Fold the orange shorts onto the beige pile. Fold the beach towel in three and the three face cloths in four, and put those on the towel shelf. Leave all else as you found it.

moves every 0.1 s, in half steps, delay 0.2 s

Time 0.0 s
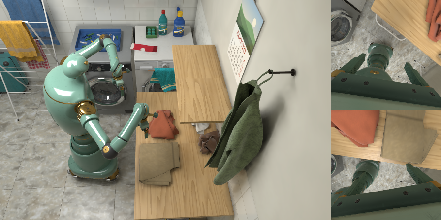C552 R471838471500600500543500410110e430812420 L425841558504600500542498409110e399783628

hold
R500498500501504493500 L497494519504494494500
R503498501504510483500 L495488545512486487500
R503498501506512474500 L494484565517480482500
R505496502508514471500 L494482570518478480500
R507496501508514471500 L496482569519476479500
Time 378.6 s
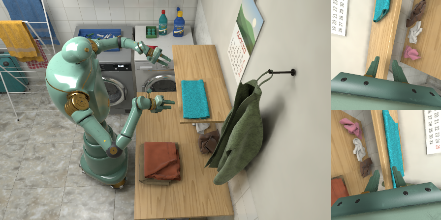C552 R520795488586542530541409508036e437804417 L515795583587543476457590503036e422798643

R499542498e505542496 L500542500e505542502
R499544498e505542496 L500544500e505544502
R500542500e506542498 L500542500e505544502
R500544500e506542498 L500544500e505542502
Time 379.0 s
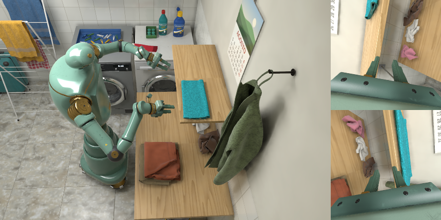C552 R520806488586542530542409507036e438813416 L515806583587543476457590503036e423808644

R498544501e506542498 L499544498e505542502
R498542501e507542497 L497542499e505542502
R500542500e507542497 L498542501e506542504
R500544500e507544497 L500544500e506544504
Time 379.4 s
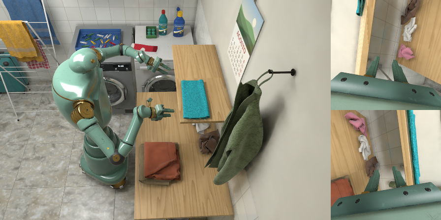C552 R520816488586542530542409508036e439822415 L515815583587543476457590503036e423817645

R500544500501500502500e508546499 L500544500e508544503
R500544500e508546499 L500544500501500502500e508546503
R500544500e507544497 L500544500e506544504
R500542500e507542495 L500542500e506544504
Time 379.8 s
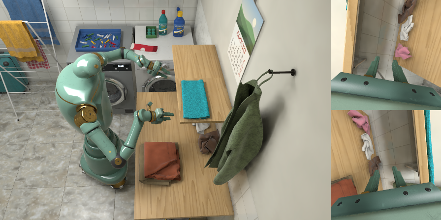C552 R520825488586542530542410507036e441832415 L515825583587543476457590503036e425827646

R498540501e507542497 L500540500e506542504
R498538501e507540497 L500538500e506540504
R500540500e507540495 L500540500e504540505
R500540500e507540495 L497538499e506540504
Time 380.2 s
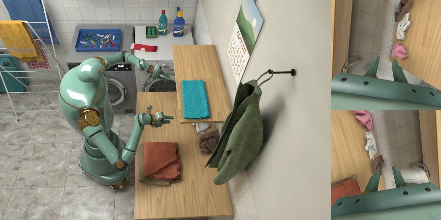C552 R520834488586542530542410507036e442841414 L515834583587544476456590503036e426836646

R498536501e509540496 L498536501e507538506
R497538499e509540496 L500538500e507540506
R500540500e509540496 L500540500e509542505
R500540500e509542496 L500540500e507542506
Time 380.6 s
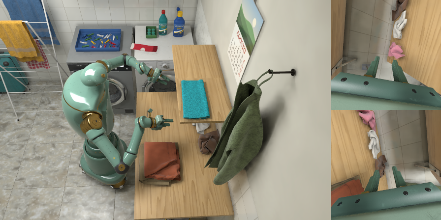C552 R520843488586542530542410507036e444849413 L515842583587544476456590503036e427844647

R500540500e509542496 L500540500e507542506
R499540498e509542496 L497540499e507542506
R499538498e511540495 L497540499e507540506
R498538501e511540495 L500538500e507540506
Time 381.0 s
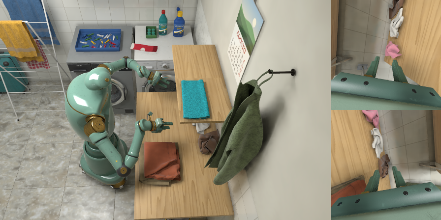C552 R520851488586542530542410507036e446858412 L515851583587544476456590503036e429853648

R498536501e511538495 L500536500e509538505
R498534501e514536497 L498532501e509536507
R498526501e518534497 L497526499499500498500e511534506
R498520501499500498500e516526496 L497520499e511528506
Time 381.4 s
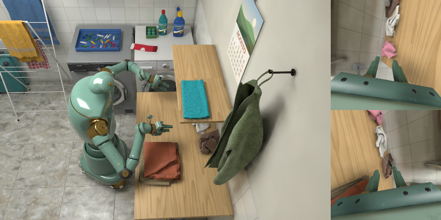C552 R520860488586542530542410507036e448867411 L515860583587544476456590503036e431861649

R499510498e507514497 L497510499e506516504
R496502500
hold
hold
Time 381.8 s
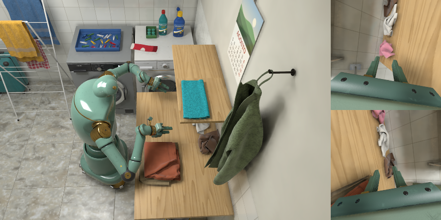C552 R520864488586542530541409508036e451872411 L515864583587543476457590503036e433867651

L500502500
hold
L498500501
R500502500 L500502500
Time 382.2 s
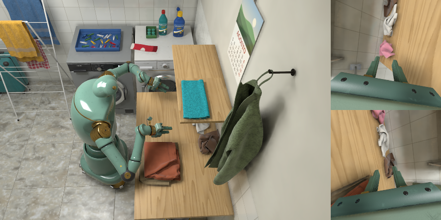C552 R520864488586542530541409508036e451872411 L514864583587543476457590503036e433867651

Re491494499 Le493494499
R500502500e484488498 L500502500e487488499
Re478484498 Le482484499
Re476482499 Le480484498
